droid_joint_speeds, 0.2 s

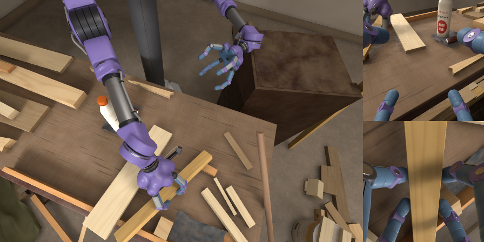R joints 57 -1 21 22 -60 40, 879 -210 798, 46 11 -88, 81 -45 37, 63, tips 0 -41 178, 42 2 178, 3 41 179, -38 -3 178. L joints -7 24 98 130 -85 69, 497 149 902, 26 -95 -15, -69 -29 66, 136, tips 0 77 179, 78 0 178, 0 -78 179, -78 0 179. Camera 922 -193 1500, -38 19 -90, 40 92 3

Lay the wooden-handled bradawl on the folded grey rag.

[0.05, 0.00, -0.11, -0.04, 0.06, -0.02, 0.68, 0.000, -0.013, 0.003, 0.018, 0.019, 0.003, 0.023, 0.019, 0.003, -0.019, -0.024, 0.003, 0.00, 0.00, 0.00, 0.00, 0.00, 0.00, 0.31, 0.000, 0.000, 0.000, 0.000, 0.000, 0.000, 0.000, 0.000, 0.000, 0.000, 0.000, 0.000]
